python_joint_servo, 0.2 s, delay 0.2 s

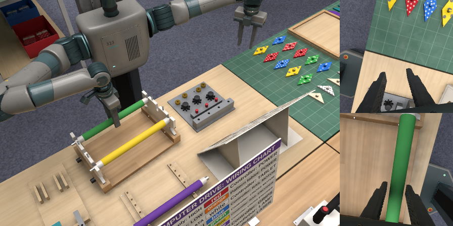R joints 110 47 -93 135 -73 88 169, 419 -191 969, 0 0 -100, -99 -16 0, 41. L joints 117 83 -85 118 109 -116 -21, 397 499 1059, 0 0 -100, 87 50 0, 45. Torso joints 609. Base. Camera 1224 -318 1902, -58 28 -76, 49 87 -6
right.servo_j([1.915, 0.814, -1.632, 2.354, -1.272, 1.536, 2.942])
right.gripper.move(0.041)
left.servo_j([2.040, 1.454, -1.490, 2.055, 1.897, -2.021, -0.372])
left.gripper.move(0.045)
torso.move(0.609)
base.move(0.000, 0.000, 0.000)

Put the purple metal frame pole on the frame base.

right.servo_j([1.932, 0.812, -1.620, 2.342, -1.246, 1.548, 2.936])
right.gripper.move(0.044)
